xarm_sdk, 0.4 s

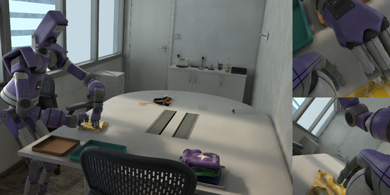R 412 -27 55, -6 62 -78, -7 78 63, 28, tips 15 25 124, 21 69 125, 4 69 125, -13 69 122. L 508 -10 58, -5 45 -89, -10 89 45, 27, tips 15 -26 124, 21 -68 126, 4 -68 125, -13 -69 122. Base. Camera 1348 -1769 782, -26 93 -26, 96 28 6
right.set_servo_cartesian([411.7, -27.2, 55.1, 141.1, -0.2, -174.7])
right.set_gripper_position(252)
right.move_thumb(14.9, 25.1, 124.2)
right.move_index(20.8, 68.5, 125.1)
right.move_middle(3.6, 68.5, 124.9)
right.move_ring(-12.9, 69.4, 121.6)
left.set_servo_cartesian([507.6, -10.2, 57.9, 153.1, 0.1, -173.5])
left.set_gripper_position(237)
left.move_thumb(15.3, -26.0, 124.2)
left.move_index(21.2, -67.7, 125.6)
left.move_middle(3.6, -68.0, 125.2)
left.move_ring(-12.5, -68.5, 121.6)
base.move(0.0, 0.0, 0.0)

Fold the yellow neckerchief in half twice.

right.set_servo_cartesian([407.9, -39.9, 84.7, 151.9, -0.3, -180.4])
right.set_gripper_position(374)
right.move_thumb(14.9, 18.3, 124.2)
right.move_index(20.8, 75.4, 125.1)
right.move_middle(3.6, 75.4, 124.9)
right.move_ring(-12.9, 76.0, 121.6)
left.set_servo_cartesian([502.5, 9.5, 111.5, 162.4, 0.2, -167.0])
left.set_gripper_position(303)
left.move_thumb(15.4, -22.1, 124.2)
left.move_index(21.2, -71.4, 125.6)
left.move_middle(3.7, -71.7, 125.2)
left.move_ring(-12.5, -72.1, 121.6)
